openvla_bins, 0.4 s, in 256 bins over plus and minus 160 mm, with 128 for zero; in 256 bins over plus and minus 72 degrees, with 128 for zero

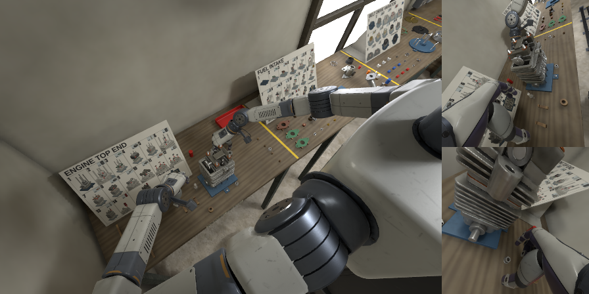R 1 19 1071, 0 54 84, -94 29 -19, 48, tips 15 3 125, 15 89 125, 6 44 74, -10 40 66, -21 39 59. L -149 171 817, 0 54 84, -22 82 -53, 81, tips 15 2 124, 24 -95 125, 6 -95 125, -10 -40 66, -21 -39 59. Base. Camera 950, 0 -54 -84

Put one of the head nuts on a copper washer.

129 135 141 128 128 128 62 128 140 128 128 114 128 128 128 128 128 128 128 128 128 128 128 128 128 128 128 128 217 128 128 128 128 128 128 128 128 128 128 128 128 128 128 128 128 128 128
